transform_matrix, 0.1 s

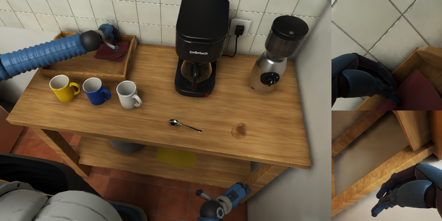R 319 -635 615, 21 -37 -91, 70 -59 40, 15, tips 15 27 144, 23 56 142, 6 56 142, -11 57 138. L 895 43 883, 41 0 -91, -91 1 -41, 15, tips 15 -27 144, 23 -57 142, 6 -57 142, -11 -58 137. Camera 29 -385 1667, 53 11 -84, 17 -99 -2
right matrix: 0.685 0.699 0.206 0.319 0.716 -0.593 -0.368 -0.635 -0.135 0.400 -0.907 0.615; gripper: 0.015; thumb: 0.015 0.027 0.144; index: 0.023 0.056 0.142; middle: 0.006 0.056 0.142; ring: -0.011 0.057 0.138
left matrix: -0.013 -0.911 0.413 0.895 -1.000 0.014 -0.002 0.043 -0.004 -0.413 -0.911 0.883; gripper: 0.015; thumb: 0.015 -0.027 0.144; index: 0.023 -0.057 0.142; middle: 0.006 -0.057 0.142; ring: -0.011 -0.058 0.137

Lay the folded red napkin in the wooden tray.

right matrix: 0.685 0.699 0.206 0.320 0.716 -0.593 -0.368 -0.635 -0.135 0.399 -0.907 0.614; thumb: 0.015 0.026 0.144; index: 0.023 0.057 0.142
left matrix: -0.022 -0.914 0.404 0.890 -1.000 0.020 -0.010 0.045 0.001 -0.404 -0.915 0.879; gripper: 0.034; thumb: 0.015 -0.014 0.144; index: 0.023 -0.065 0.142; middle: 0.005 -0.069 0.143; ring: -0.011 -0.066 0.137
